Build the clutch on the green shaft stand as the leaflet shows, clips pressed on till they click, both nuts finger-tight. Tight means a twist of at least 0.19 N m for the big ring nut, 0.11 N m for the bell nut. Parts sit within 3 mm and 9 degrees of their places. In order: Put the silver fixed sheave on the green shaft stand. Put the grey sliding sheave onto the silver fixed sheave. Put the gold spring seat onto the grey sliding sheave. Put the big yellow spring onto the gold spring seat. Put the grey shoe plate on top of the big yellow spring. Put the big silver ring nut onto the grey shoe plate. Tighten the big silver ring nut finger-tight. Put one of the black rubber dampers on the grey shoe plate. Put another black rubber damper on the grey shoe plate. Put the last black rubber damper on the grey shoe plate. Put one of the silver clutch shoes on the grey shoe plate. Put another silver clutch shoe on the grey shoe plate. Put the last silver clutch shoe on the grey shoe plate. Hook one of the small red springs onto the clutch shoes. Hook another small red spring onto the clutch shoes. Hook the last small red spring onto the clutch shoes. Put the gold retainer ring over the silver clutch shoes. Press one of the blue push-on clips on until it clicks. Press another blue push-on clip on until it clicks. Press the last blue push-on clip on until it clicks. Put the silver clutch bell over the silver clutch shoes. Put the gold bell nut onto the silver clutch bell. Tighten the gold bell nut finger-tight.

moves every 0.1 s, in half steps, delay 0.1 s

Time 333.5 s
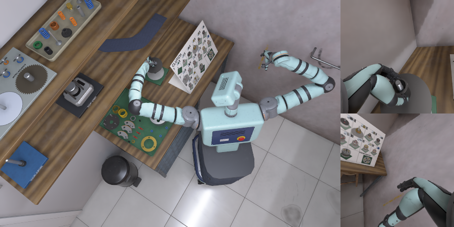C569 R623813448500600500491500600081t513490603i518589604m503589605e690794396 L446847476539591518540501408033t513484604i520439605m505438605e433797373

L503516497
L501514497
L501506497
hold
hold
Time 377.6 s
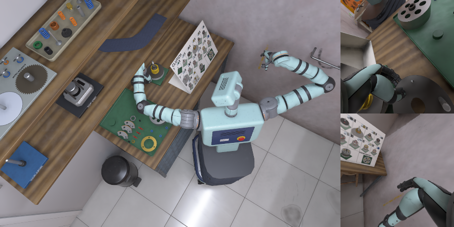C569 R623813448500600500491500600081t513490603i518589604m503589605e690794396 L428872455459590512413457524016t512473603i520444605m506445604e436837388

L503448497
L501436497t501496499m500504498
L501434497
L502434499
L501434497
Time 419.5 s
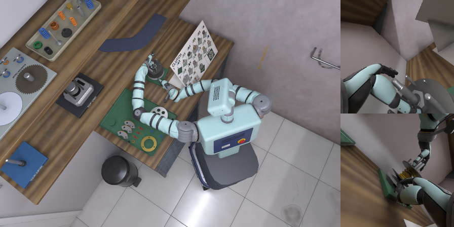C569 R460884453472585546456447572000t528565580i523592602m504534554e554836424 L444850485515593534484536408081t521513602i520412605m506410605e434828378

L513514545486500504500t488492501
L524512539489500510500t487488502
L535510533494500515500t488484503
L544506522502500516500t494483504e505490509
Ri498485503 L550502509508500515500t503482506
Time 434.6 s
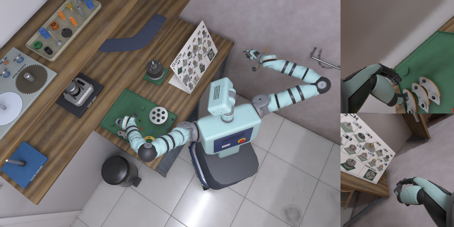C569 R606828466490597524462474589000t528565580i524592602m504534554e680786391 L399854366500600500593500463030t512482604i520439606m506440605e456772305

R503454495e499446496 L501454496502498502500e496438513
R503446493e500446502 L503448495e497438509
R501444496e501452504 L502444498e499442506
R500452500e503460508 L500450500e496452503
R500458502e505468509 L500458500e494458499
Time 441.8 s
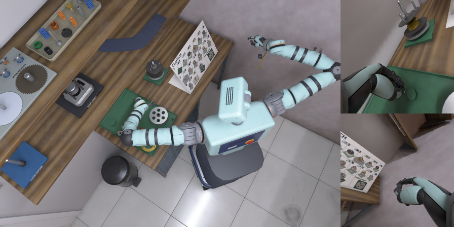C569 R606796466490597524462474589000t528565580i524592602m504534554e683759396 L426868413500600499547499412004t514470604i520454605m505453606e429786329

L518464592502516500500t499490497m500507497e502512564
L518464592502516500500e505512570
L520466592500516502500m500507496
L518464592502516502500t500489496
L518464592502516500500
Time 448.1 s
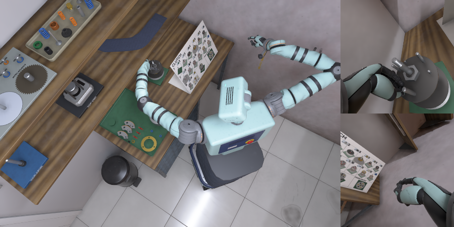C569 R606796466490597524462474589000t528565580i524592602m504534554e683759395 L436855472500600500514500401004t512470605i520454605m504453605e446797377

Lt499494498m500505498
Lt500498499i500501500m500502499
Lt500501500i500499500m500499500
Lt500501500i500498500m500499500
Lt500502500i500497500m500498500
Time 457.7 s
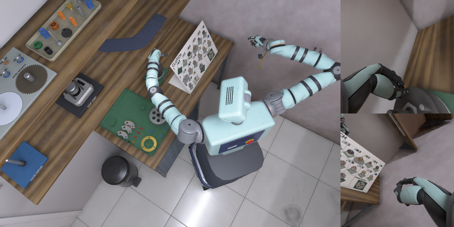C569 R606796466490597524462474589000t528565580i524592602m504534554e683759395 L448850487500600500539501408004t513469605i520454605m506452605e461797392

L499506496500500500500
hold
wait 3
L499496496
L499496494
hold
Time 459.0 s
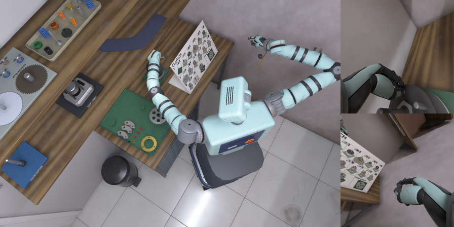C569 R606796466490597524462474589000t528565580i524592602m504534554e683759395 L448852487500600500539500408004t513469605i520454605m505452605e461798392

hold
hold
L501502496
L499506496
hold
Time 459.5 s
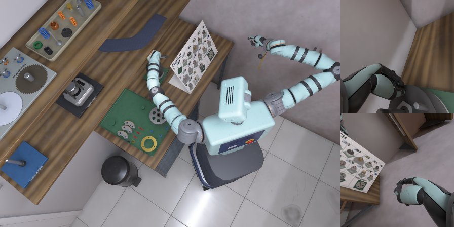C569 R606796466490597524462474589000t528565580i524592602m504534554e683759395 L448853487500600500539500408004t513469605i520454605m505452605e462798392

hold
hold
L501504496
L501510496
L499508496
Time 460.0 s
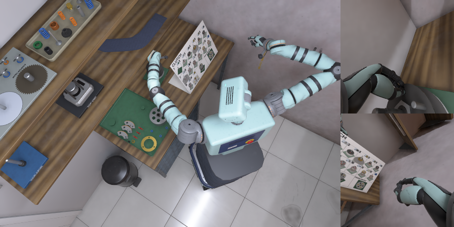C569 R606796466490597524462474589000t528565580i524592602m504534554e683759395 L448855487500600500539500408004t513469605i520454605m505452605e463799392

Lt499489496i500502500m499508496
hold
hold
Lt499492497m500506497
Lt500498499i500501499m500502499
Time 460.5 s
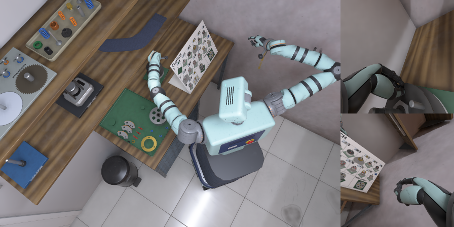C569 R606796466490597524462474589000t528565580i524592602m504534554e683759395 L448855487500600500539500408003t513469605i520454605m504452605e463799392

Lt500501500i500499500m500499500
Lt500501500i500498500m500498500
Lt500502500i500497500m500498500
Lt500503500i500497500m500498500
Lt500507500i500493500m500494500
Lt499508500m501493500
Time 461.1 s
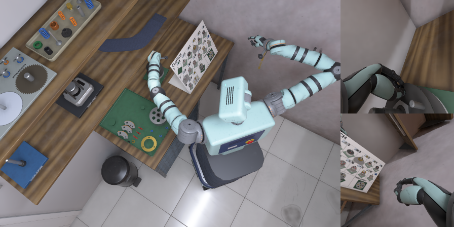C569 R606796466490597524462474589000t528565580i524592602m504534554e683759395 L448855487500600500539500408009t513471604i521451605m504449605e463799392

Lt499508500m501496500
Lt499507500
L499494496i499499500
L499476496e496484501
L502454498t500499500
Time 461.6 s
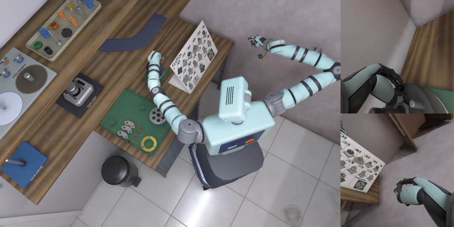C569 R606797466490597524462474589000t528565580i524592602m504534554e683759395 L448855487500600500539500408023t512480604i520445605m505444605e462798392

L501438496t500497500
L499432496
L500434498
L499446496
L501468496
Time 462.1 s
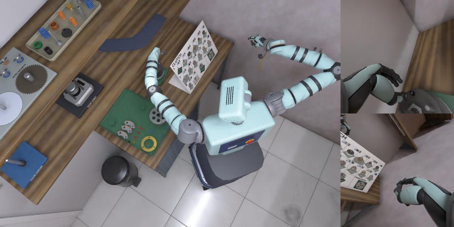C569 R606796466490597524462474589000t528565580i524592602m504534554e683759395 L448840487500600500540500408021t513478604i520445605m505444605e459792391

hold
L500496498
hold
hold
hold
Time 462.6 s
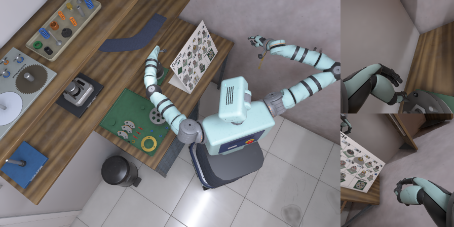C569 R606796466490597524462474589000t528565580i524592602m504534554e683759395 L448837487500600500539500408020t513478604i520445605m505444605e459790391

Le505512503
Le509528503
Le513534504
Le517534505
Le519534505
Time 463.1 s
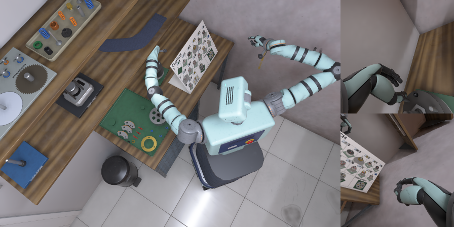C569 R606796466490597524462474589000t528565580i524592602m504534554e683759395 L448837487501600500539500408020t513478604i520445605m505444605e460796391

Le521532507
Le524528509
Le521520507
hold
hold
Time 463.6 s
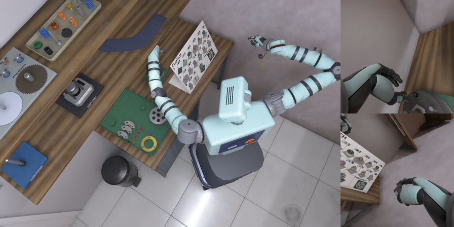C569 R606796466490597524462474589000t528565580i524592602m504534554e683759395 L448837487501600500539500408020t513478604i520445605m505444605e465803393

hold
L495482479
L487470455500502500500t500502500i500498500m500498500
L479486428
L473506405500502500500
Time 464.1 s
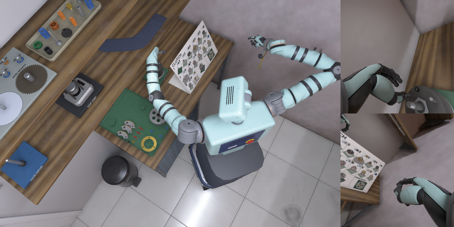C569 R606797466490597524462474589000t528565580i524592602m504534554e683759395 L446834479500600500539500408023t512479604i520443605m505443605e457808385

L470514395500504500500
L468516396
L470518397498504498500
L472518397498504498500
L470516397498504498500
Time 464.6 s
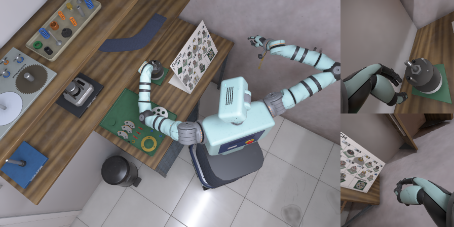C569 R606796466490597524462474589000t528565580i524592602m504534554e683759396 L437839451499600501536501407024t512479604i520443605m505442605e443818359

L470516397498504498500
L470518397498504498500
L472518397
L472516397498504498500
L472516397e499496399
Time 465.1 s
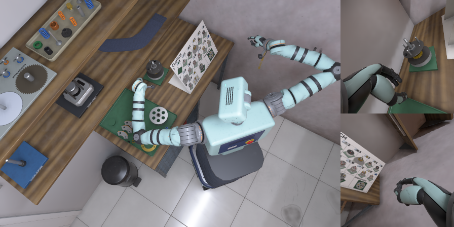C569 R606796466490597524462474589000t528565580i524592602m504534554e683759396 L429844424500600501533501405024t512479604i520443605m505442605e437819330

L470516397498504500500e507498402
L472518397e512494403
L472518397498502500500e518494406
L472516397498504500500e527498411
L472516397
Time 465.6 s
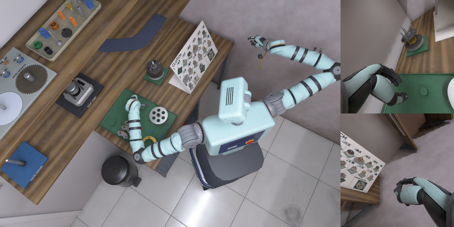C569 R606796466490597524462474589000t528565580i524592602m504534554e683759396 L421848399499600501530501405024t512479604i520443605m505442605e439818308

L472518397498504498500
L472518399
L470518399500502500500
L470516397498504500500e548510440
L472516397498504500500e547508448
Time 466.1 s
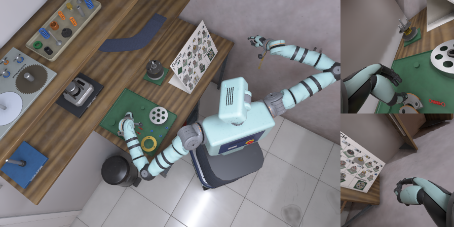C569 R606796466490597524462474589000t528565580i524592602m504534554e683760396 L412854369500600501527501404024t512479604i520443605m505442605e452819283

L472518397
L472518397498502500500
L472518399498504500500
L473516401
L474516411500502500500
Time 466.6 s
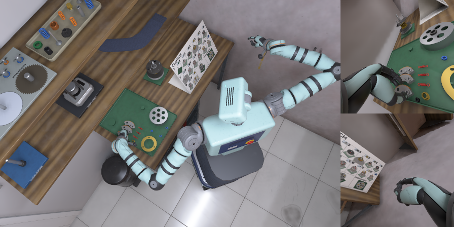C569 R606796466490597524462474589000t528565580i524592602m504534554e683760396 L404859342500600500524501403024t512479604i520443605m505442605e463819272

L479514426
L490506459
L498502488498500500500e502506502
L500498500
hold
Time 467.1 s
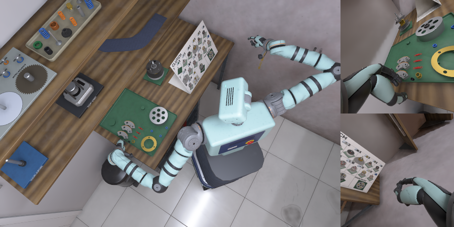C569 R606796466490597524462474589000t528565580i524592602m504534554e683760396 L401862332500600500523500403024t512479604i520443605m505442605e465820271

hold
hold
hold
L502498502
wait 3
B500501496
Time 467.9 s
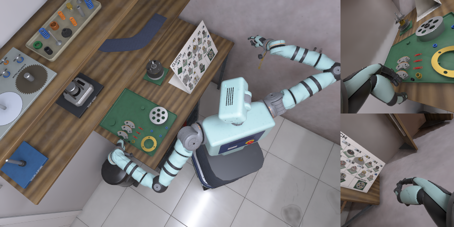C569 R606796466490597524462474589000t528565580i524592602m504534554e683760396 L401862332500600500523500403024t512479604i520443605m505442605e465820271

B500502485
B500505470
B501507456
B501509445
B501510436
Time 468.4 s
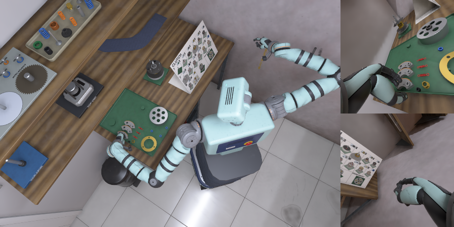C569 R617796460492597525472474592000t528565580i524592602m504534554e687760380 L399862349500600500513500401024t512479604i520443605m505442605e455820284

B501511431
B501511431
B501510435
B501509443
B501507455
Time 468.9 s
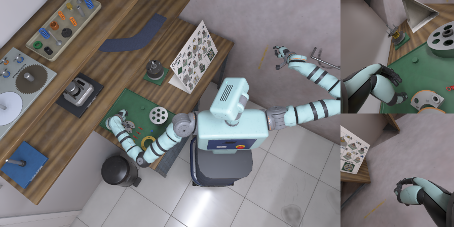C569 R640796442499597526496474596000t528565580i524592602m504534554e688760348 L401862389500600500487500401024t512479604i520443605m505442605e440820312

B501505469
B500503484
hold
hold
hold
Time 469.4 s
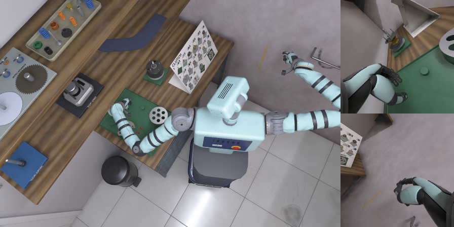C569 R647796436501597526503474597000t528565580i524592602m504534554e687760340 L404862402500600500480500402024t512479604i520443605m505442605e437820319

hold
hold
L499504474500506500500
L498508443500512500500
L499512419500518500500
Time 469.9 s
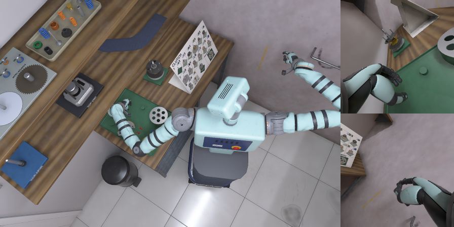C569 R647796436501597526503474597000t528565580i524592602m504534554e687760340 L404862399500600500478500402024t512479604i520443605m505442605e438820317

L500516406500522500500
L500518399500522500500
L498520400499522498500
L498520400499524498500
L498520400497524499500e523496473
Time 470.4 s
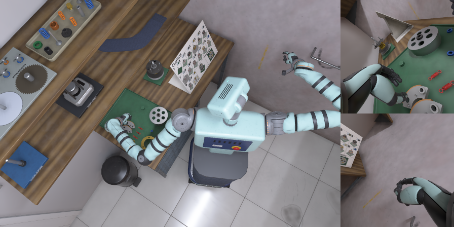C569 R647796436501597526503474597000t528565580i524592602m504534554e687760340 L403868372500600501458501409024t512479604i520443605m505442605e446819304

L498520400497524499500
L499520405497522499500
L498524422498518501500
L499530445500512500500
L500520471499506498500
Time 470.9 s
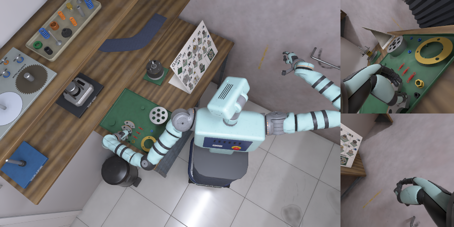C569 R647796436501597526503474596000t528565580i524592602m504534554e687760340 L402874349500600501442500419024t512479604i520443605m505442605e450818300

L500504493497502499500
hold
hold
hold
hold
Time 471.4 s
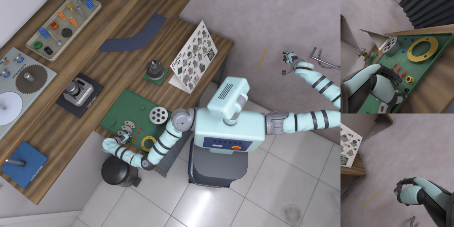C569 R647796436501597526503474597000t528565580i524592602m504534554e687760340 L402876345500600500440500420024t512479604i520443605m505442605e450818300

hold
L499498503
hold
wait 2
L502484499500494500500
L502472499502486499500t500503500i500496500m500496500
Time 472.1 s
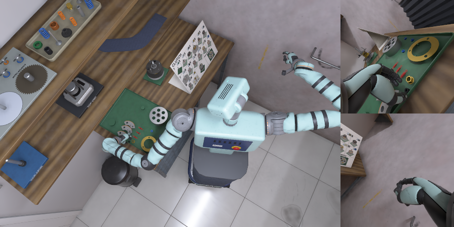C569 R647796436501597526503474597000t528565580i524592602m504534554e687760340 L402875345500600500441500419024t512479604i520443605m505442605e450818299

L500478500503472498500t500509500i500490500m500491500
L500490500505456497500t500514500i500485500m500486500
L502494499507446496500t500518500i500483500m500483500
L502494499507444496500t500515500i500486500m500485500
L502496499507444496500
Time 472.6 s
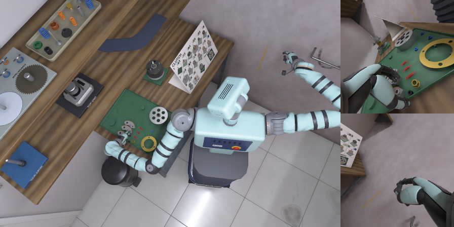C569 R647796436501597526503474597000t528565580i524592602m504534554e687760340 L402873345502600504473505404057t512495604i520426605m505426605e456818295

L500496500507442496500e549522484
L500496500507442496500
L503496501507444496500
L503496501507444496500
L500496500507442496500
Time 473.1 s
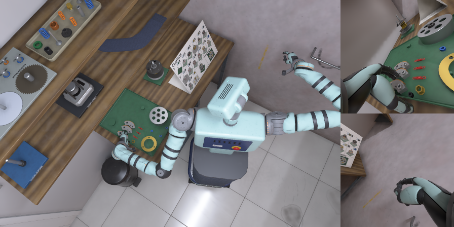C569 R647796436501597526503474596000t528565580i524592602m504534554e687760340 L403872345503599511527510404069t512502604i520420605m505419605e469823289

L500496500507442496500
L502496499507444496500e547514495
L503496501507446496500
L501496502507446496500
L500496500505456497500e531522511
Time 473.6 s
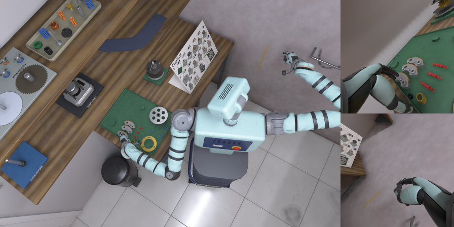C569 R647796436501597526503474596000t528565580i524592602m504534554e687760340 L403871345499598519577513437069t512502604i520420605m505419605e484827287

L500496500503468498500
L498498501502482499500
hold
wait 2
L501498502
Li500499500
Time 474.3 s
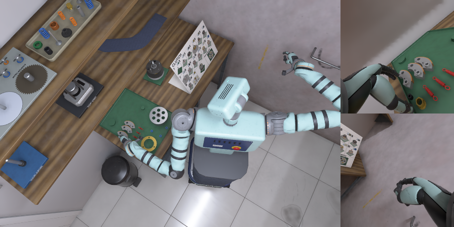C569 R647796436501597526503474597000t528565580i524592602m504534554e687759340 L403871345497598520585513450069t512502604i520420605m505419605e487830289

Lt500501500i499498500m500505500
Lt500504500i497495500m499522494
Lt501507500i495493499m499539475
Lt500507499i494494498m500537462
Lt500505499
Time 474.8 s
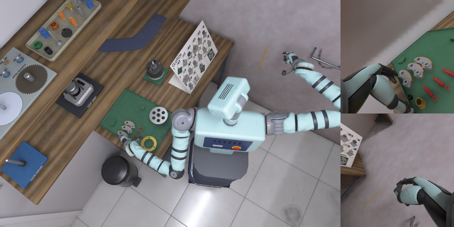C569 R647796436501597526503474596000t528565580i524592602m504534554e687759340 L403871346497598520585513450062t513507604i516413605m504451590e487830289

hold
Lm500502494
Lm500500495
hold
hold
